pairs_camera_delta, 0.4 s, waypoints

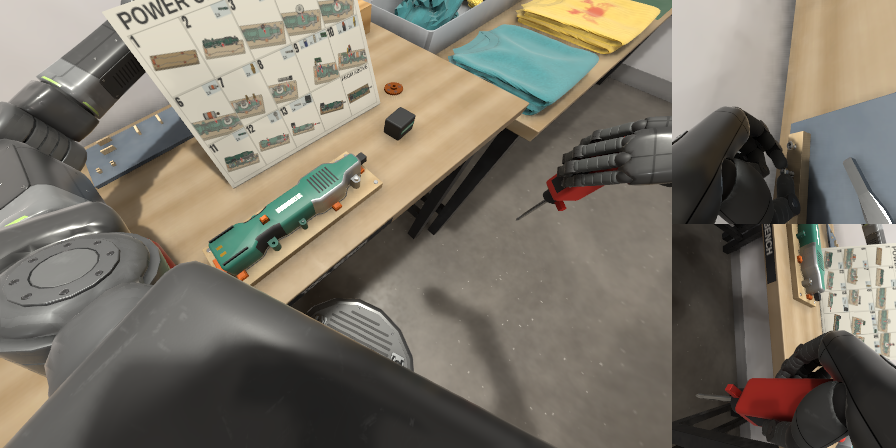R 385 -69 349, 8 -2 100, -100 -3 8, 36, tips 14 20 124, 20 70 125, 5 71 125, -12 72 122, -27 68 109. L -316 -404 635, -17 26 95, -33 89 -31, 0, tips 17 -35 106, 19 -56 108, 6 -44 69, -10 -41 61, -21 -40 55. Base. Head 26 57. Camera 405, -6 -43 -90

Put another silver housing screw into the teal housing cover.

R: position x=+0 y=+0 z=-1 rotation rx=+0.1 ry=+0.0 rz=+0.0 grip=-15 thumb thumb_x=+3 thumb_y=+38 thumb_z=-13 index index_x=+0 index_y=-22 index_z=-8 middle middle_x=+0 middle_y=-9 middle_z=-3 ring ring_x=+0 ring_y=-5 ring_z=-1 little little_x=+0 little_y=+0 little_z=+0 | L: position x=-1 y=-5 z=-10 thumb thumb_x=+0 thumb_y=-2 thumb_z=-1 index index_x=+0 index_y=+1 index_z=-1 middle middle_x=+0 middle_y=+0 middle_z=+0 ring ring_x=+0 ring_y=+1 ring_z=+0 little little_x=+0 little_y=+0 little_z=+0 | base forward=+0 left=+0 turn_left=+0.0
